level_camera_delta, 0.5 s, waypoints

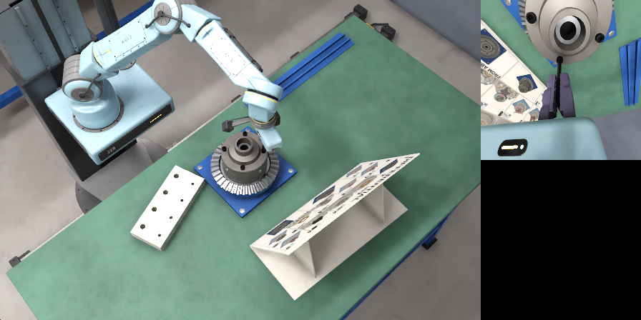R 11 1263 783, 0 100 0, -39 0 92, 5. Base. Camera 1453, -3 87 49, 100 4 0

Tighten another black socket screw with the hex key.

R500498500500484500495 B500500500
